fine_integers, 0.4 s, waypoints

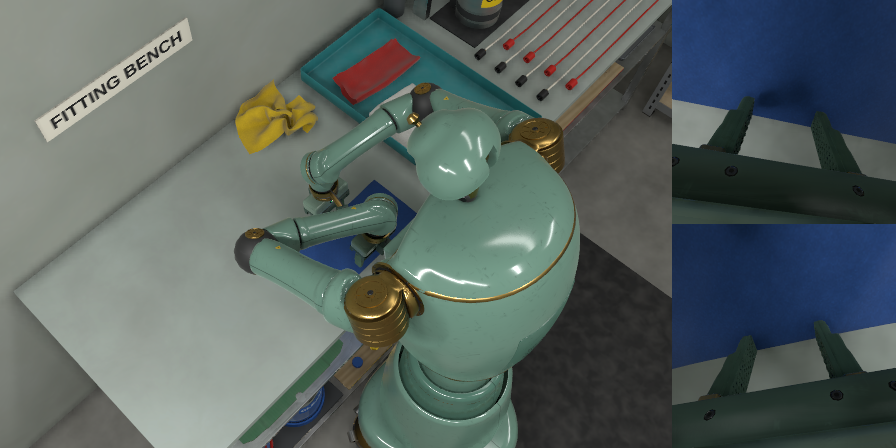R 451 10 788, -16 0 -99, 0 100 0, 60. L 322 10 788, 9 0 -100, 0 -100 0, 59. Base. Camera -160 648 2330, 34 -36 -87, -72 -69 1
45116,958,78786,-60,-29842,-18,5999,32183,959,78769,-31367,-10,-1349,5949,0,0,0

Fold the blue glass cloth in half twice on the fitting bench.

45332,1021,77503,-116,-29854,-21,5999,31979,1093,77671,-31389,122,-1435,5949,-16,-2,0
